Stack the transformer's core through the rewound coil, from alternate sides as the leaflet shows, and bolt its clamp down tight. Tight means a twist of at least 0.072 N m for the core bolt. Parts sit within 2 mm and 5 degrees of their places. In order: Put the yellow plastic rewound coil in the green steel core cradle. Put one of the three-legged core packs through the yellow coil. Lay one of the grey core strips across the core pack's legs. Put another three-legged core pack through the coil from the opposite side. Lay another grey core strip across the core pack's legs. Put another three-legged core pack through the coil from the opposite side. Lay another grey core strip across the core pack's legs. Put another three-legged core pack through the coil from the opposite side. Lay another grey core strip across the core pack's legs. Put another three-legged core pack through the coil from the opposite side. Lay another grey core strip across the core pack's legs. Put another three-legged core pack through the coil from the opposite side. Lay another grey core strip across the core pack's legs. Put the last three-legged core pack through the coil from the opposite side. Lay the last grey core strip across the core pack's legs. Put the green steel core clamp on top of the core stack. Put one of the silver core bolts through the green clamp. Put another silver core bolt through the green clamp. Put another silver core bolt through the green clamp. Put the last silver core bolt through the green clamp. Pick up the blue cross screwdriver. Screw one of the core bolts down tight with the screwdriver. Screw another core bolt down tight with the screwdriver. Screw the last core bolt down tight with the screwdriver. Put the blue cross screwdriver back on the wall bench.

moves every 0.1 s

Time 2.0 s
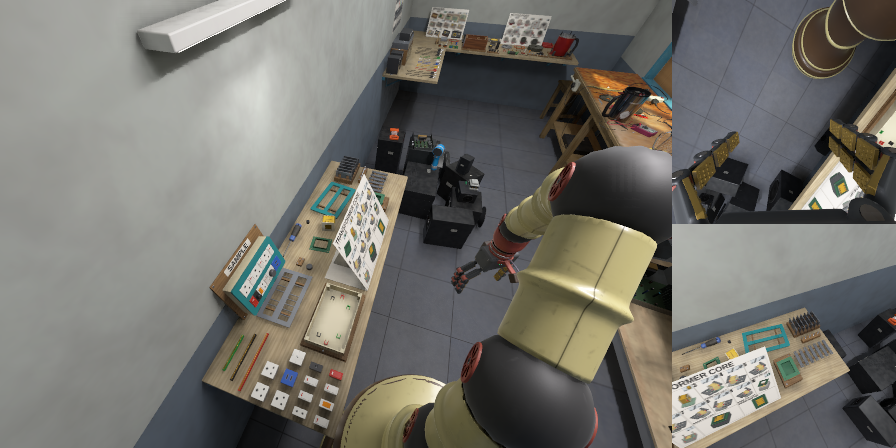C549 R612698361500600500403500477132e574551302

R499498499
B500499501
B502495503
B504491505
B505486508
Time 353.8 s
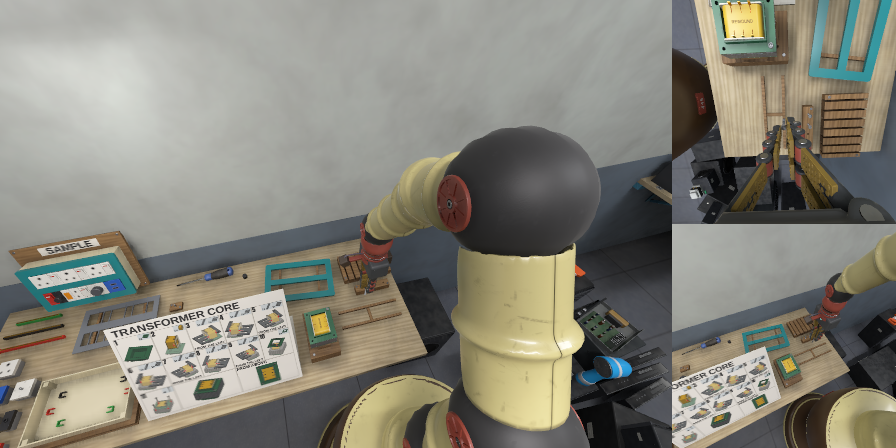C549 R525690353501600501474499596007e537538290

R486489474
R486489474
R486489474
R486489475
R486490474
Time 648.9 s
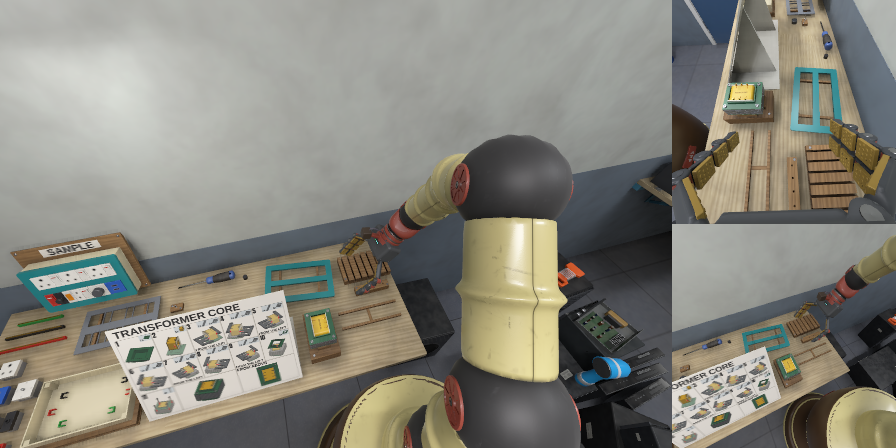C549 R514686362442580485474499597132e548550306

R534504483
R532504485499500501500
R520502490
hold
hold
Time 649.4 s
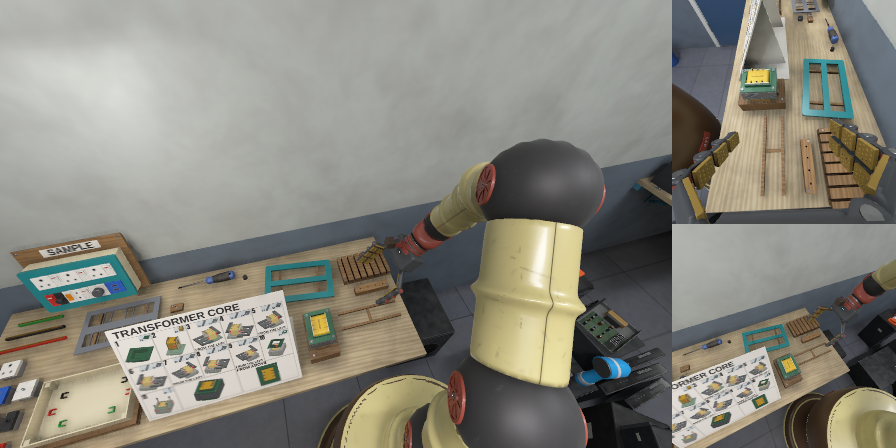C549 R526688357440578485475499597132e554550305

R499499499
hold
hold
hold
R499499499
hold
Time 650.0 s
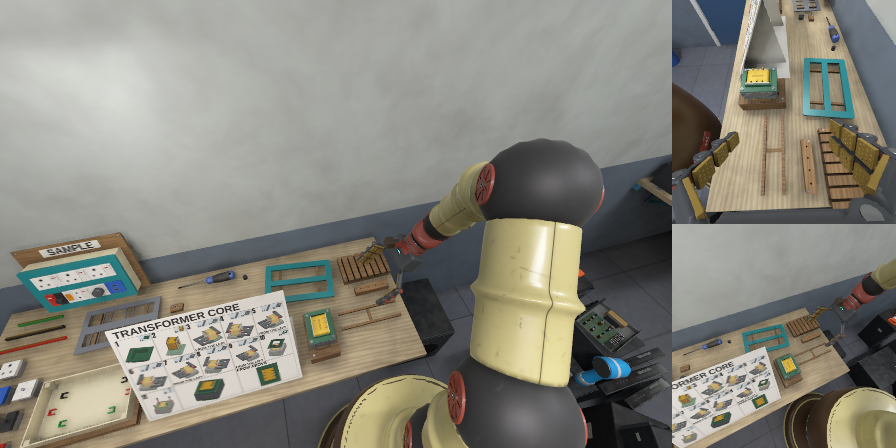C549 R526688357440579484474500597132e554550305

hold
hold
hold
hold
hold
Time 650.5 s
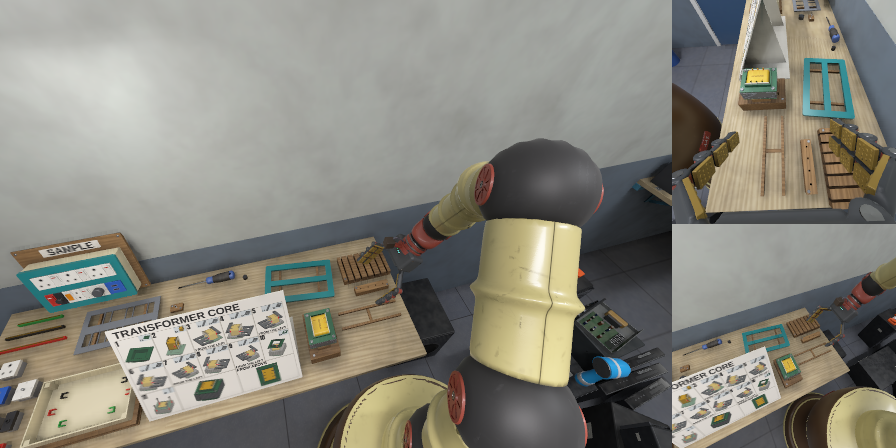C549 R526688357440579484474500597132e554550305

hold
hold
hold
hold
hold
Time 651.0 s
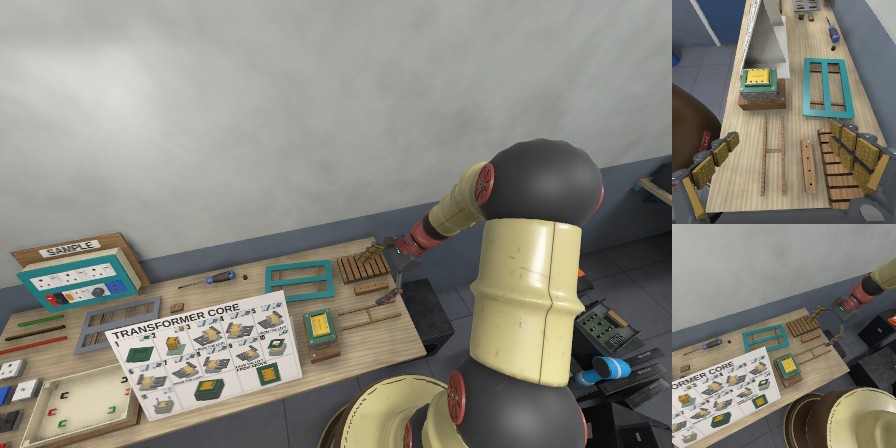C549 R526688357440579484474500597132e554550305

done
